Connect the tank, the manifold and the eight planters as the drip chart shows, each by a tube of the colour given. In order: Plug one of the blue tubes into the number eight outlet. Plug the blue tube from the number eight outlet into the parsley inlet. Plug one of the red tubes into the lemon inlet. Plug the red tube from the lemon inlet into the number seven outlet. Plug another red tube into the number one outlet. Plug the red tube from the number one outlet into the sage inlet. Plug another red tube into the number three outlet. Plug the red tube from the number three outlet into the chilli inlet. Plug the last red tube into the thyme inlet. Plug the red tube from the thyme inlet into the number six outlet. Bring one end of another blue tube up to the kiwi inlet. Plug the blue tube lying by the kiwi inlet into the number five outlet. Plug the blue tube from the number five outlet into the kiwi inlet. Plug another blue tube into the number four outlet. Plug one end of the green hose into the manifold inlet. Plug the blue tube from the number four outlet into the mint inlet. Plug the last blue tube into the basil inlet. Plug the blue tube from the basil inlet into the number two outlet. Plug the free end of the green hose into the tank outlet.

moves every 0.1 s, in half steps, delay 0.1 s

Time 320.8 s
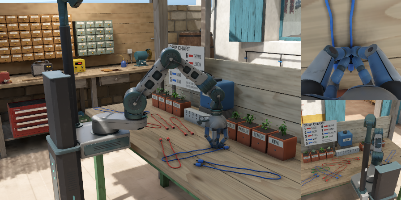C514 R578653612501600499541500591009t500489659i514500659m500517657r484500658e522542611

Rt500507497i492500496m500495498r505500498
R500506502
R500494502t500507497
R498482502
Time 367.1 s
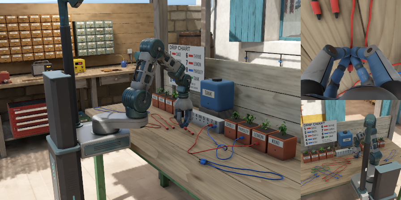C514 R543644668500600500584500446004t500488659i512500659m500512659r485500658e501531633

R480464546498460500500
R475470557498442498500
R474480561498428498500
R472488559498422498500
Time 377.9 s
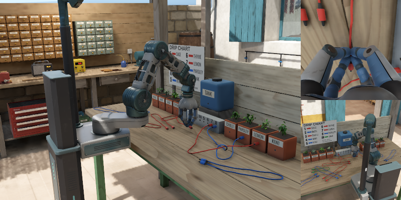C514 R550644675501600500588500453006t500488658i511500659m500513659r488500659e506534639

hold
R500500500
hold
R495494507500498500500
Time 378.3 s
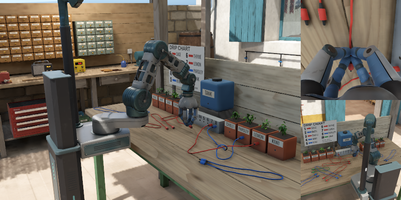C514 R550644674500600500588500453006t500488658i511500659m500513659r488500659e506534639

R482484522500496500500
R468476541498488500500
R456474561498474500500
R449476573498460500500e476498524
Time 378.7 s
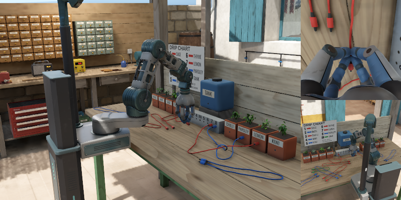C514 R545640680500600500591500459006t500488658i511500659m500513659r488500659e503533640

R445482580498452500500
R447488577500448500500
R451494577500444500500
R453494575500440500500
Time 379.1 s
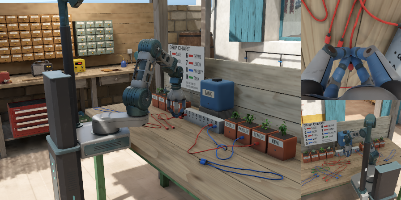C514 R534636697501600499600499494006t500488658i511500659m500513659r488500659e498533647

R457494572500438498500
R459498572500438498500
R459500572500440498500i490500495m500489495r510500495
R457500572500440498500t500505498m500488495
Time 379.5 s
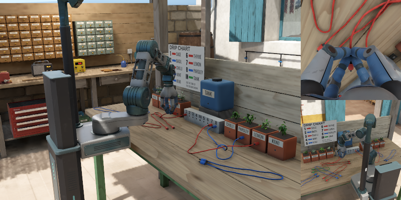C514 R525636713502600499592498539006t500488658i511500659m500513659r488500659e495534656

R455500575500438498500
R457502576500440498500t500505497i489500495
R459504578500442498500m500488494r510500495
R459506580502444498500
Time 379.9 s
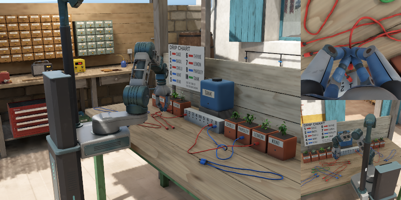C514 R515636729504600500566498575005t500489658i511500659m500513660r488500659e491537667

R458510584502448498500
R462516590502454498500
R471524597502466498500
R487528594502478500500
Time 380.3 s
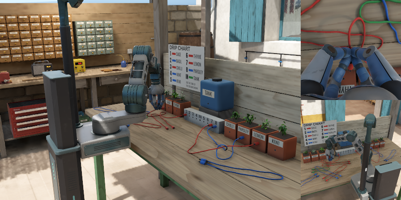C514 R507638748505600502534497594005t500489657i510500659m500513660r488500659e488542681

R510530579500488500500
R530524557
R535516535
R528506517
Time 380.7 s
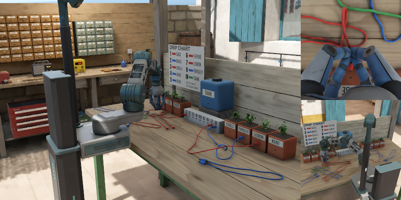C514 R510644763504600502526497596005t500489657i510500659m500513660r488500659e487553696

R515502507i491500496m500489495r509500496
Rt500504499m500490495r508500496
hold
hold
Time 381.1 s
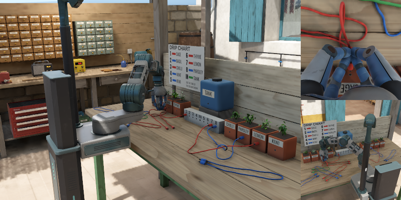C514 R512645764505600502527497596005t500489658i511500659m500513660r488500659e489556698

Rt500504498
Rr509500496
R508498501498496502500
R517498504497492506500
R519500506
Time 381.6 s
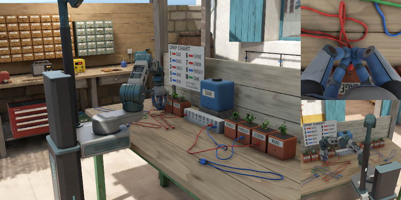C514 R513644764504600502526497597005t500489658i511500659m500513660r488500659e489556698

R515502505
R510500503
R508500503
hold
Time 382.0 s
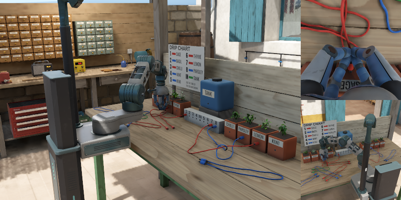C514 R516644766502600501523499597005t500489658i511500659m500513660r488500659e491559700

R502500502
hold
hold
R506500501502500498500
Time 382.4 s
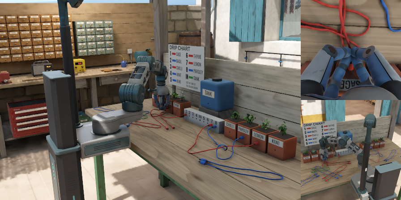C514 R516645766502600501523499597005t500489658i511500659m500513660r489500659e492559700

R510498503504500496500t500505497i489500494m500487494r511500495
R511498505503500494500t500507497i487500493m500485493r513500494
R511500505503500492500t500506497i488500494m500486493r512500494
R513502505505500491500t500507497i487500493m500485492r513500493
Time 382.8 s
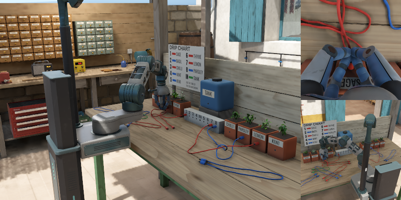C514 R518644766504600502523497597004t500489658i510500659m500512660r489500659e491559700

R517500504505500491500t500508496i485500492m500484491r514500492
R519498506t500509495i484500491m500482490r516500491e502506496
R521498508t500510495i482500490m500481490r517500491
Rm500481489r517500490
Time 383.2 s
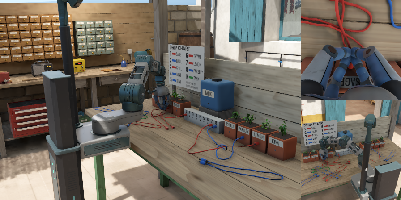C514 R518645767508600504522494597003t500489658i510500659m500512660r489500659e490559700

Rt500510495
hold
hold
R506500499t500516491i473500483m500471482r526500483
R500500496t500519488i468500477m500466477r532500478
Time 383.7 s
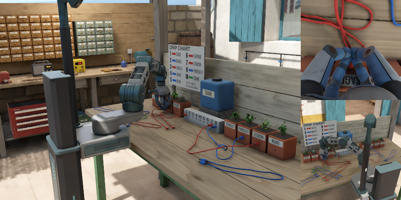C514 R519644767508600504522494597003t500490658i510500659m500512660r489500659e491559700

R500502496t500513491i477500484m500475483r523500484
Rt500499497i497500494m500494493r504500494
Rt500490500i510500498m500508497r491500498
Rt500489501i512500499m500510498r489500499
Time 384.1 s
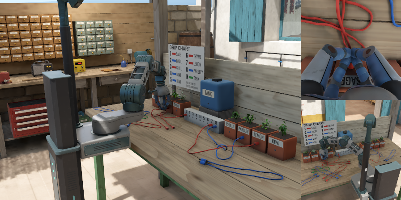C514 R519645767509599505522493597003t500490656i509500658m500512659r489500658e490558699

Rt500489503i511500501m500510500r488500501
Rt500492502i506500501m500506501r491500502
R506498499t500495501i502500501m500501501r492500502
R506494497t500499500r493500502
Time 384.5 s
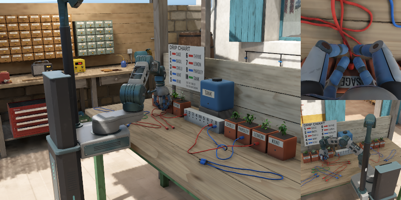C514 R518645767509599505523493597025t500478658i521500657m500522657r482500656e490558699

R497478488t500503499m500499500r493500502
R490460475500502502500r493500502
R481450446500508502500r498500501
R478452420498518502500t500501500r502500500
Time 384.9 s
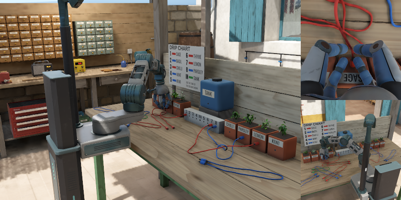C514 R518641764509599505524493597024t500478657i521500658m500521658r476500658e489554695

R489460405498538502500r504500499
R501472405498556504500
R506482411499566506500
R508486415499570506500
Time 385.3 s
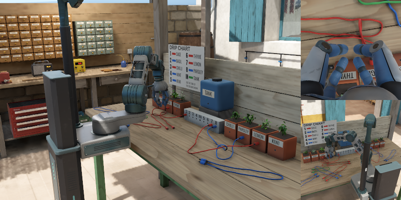C514 R515632746509600503548493588023t500479657i521500658m500521657r478500658e489542680

R512488418499572506500
R516488420499574506500
R516488420499574506500
R516490420501574506500
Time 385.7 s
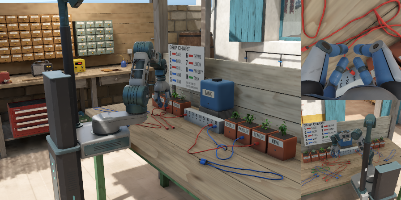C514 R518629728506600499586495551023t500479657i521500658m500521657r479500657e490536667

R520490420502574504500e510484437
R525490421502572504500
R526490419502568504500
R526490419502564504500
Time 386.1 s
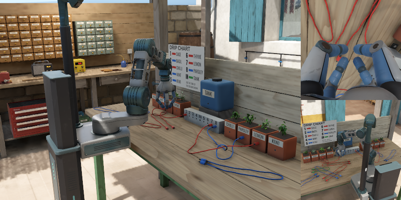C514 R522627711502600499600498499023t500479657i521500658m500521657r479500657e491531653

R527492421502554504500
R525494427500542502500
R521496442500524500500
R514496458500508500500
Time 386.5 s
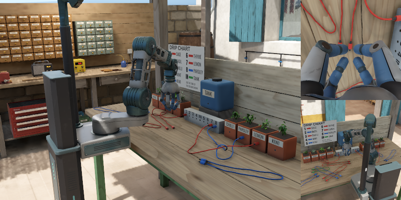C514 R528625695500600500591500459023t500479657i521500658m500521657r479500657e491528641

R508496477
R503500492
hold
hold
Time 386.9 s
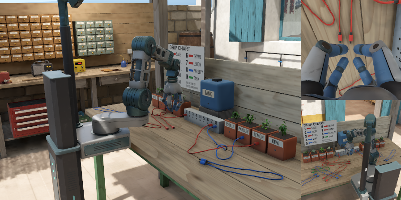C514 R530625689500600501590500456023t500479657i521500658m500521657r479500657e491528637

R495522515500502500500
R491548529
R490572537500504500500
R489582535500506500500
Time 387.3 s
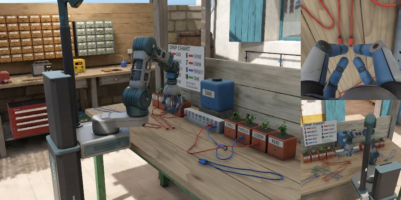C514 R529628691500600500589500455023t500479657i521500658m500521657r479500657e492529641

R493580527
R494570519
R497554508
R500540502
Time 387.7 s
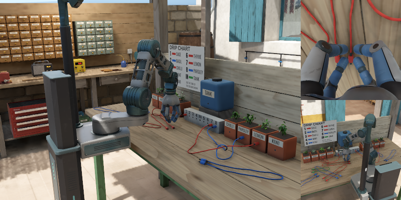C514 R527647698500600500588500453023t500479657i521500658m500521657r479500657e497534653

R502532500
R500528500
R500516500
R498514498500502500500t500504500i496500500m500496500r504500500
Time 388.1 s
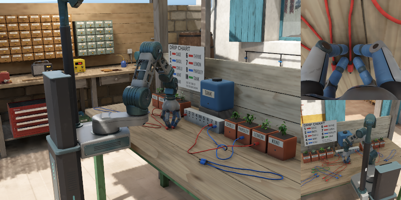C514 R527653698500600500588500453022t500479657i520500657m500521657r479500657e500536656

hold
Rt500504500i495500500
R500514498t500504500i495500500m500496500r504500500
Rt500504500i496500500m500496500
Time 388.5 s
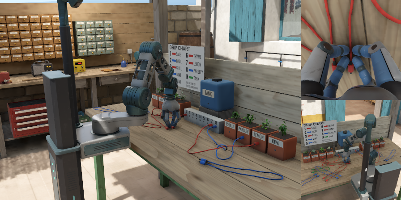C514 R527653698500600501588500452016t500482657i517500657m500518657r482500657e500536656

Rt500504500i496500500m500496500r504500500
Rt500504500i496500500m500496500r504500500
Rt500504500i495500500m500496500
Rt500505500i495500500m500495500r505500500
